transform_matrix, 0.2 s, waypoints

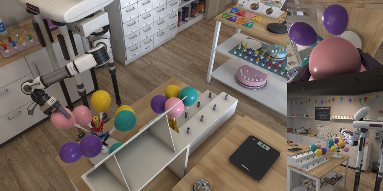R 473 -504 1076, 67 14 -73, -71 -20 -68, 105. Base. Camera 1327 -838 2004, -48 53 -70, 77 63 -5
matrix: 0.243 -0.705 0.666 0.473 -0.969 -0.203 0.138 -0.504 0.038 -0.679 -0.733 1.076; gripper: 0.105
base: 0.000 0.000 0.000

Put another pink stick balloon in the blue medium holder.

matrix: 0.243 -0.705 0.666 0.475 -0.969 -0.203 0.139 -0.501 0.037 -0.680 -0.733 1.073; gripper: 0.100
